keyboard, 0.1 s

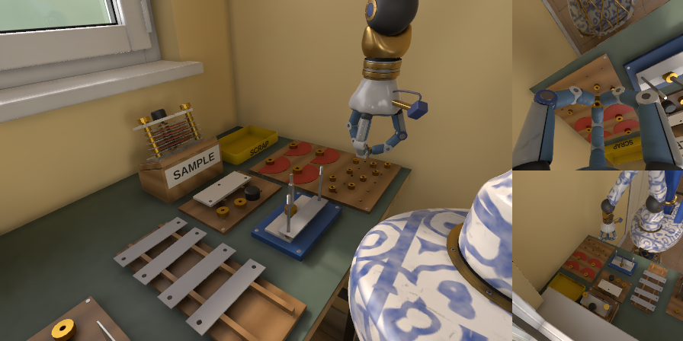R 208 262 516, 0 100 1, -99 0 14, 10, tips 0 -13 131, 11 6 132, -11 6 132. Base. Camera 365, -2 49 87, 100 5 0

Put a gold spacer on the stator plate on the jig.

> a20 r6 s15 x10
